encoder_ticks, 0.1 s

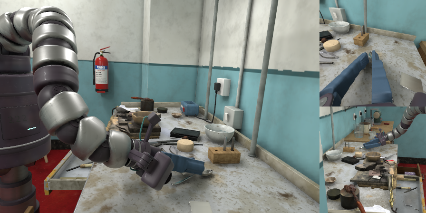R joints -28 31 26 12 83 25 28, 756 207 31, 45 83 -34, 89 -40 22, 15. Torso joints 225. Camera 982 -275 304, -59 78 -20, 79 61 5
1734,2404,2338,2183,2992,2328,2370,15,225

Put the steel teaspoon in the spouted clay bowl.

1734,2405,2338,2183,2995,2329,2369,15,225
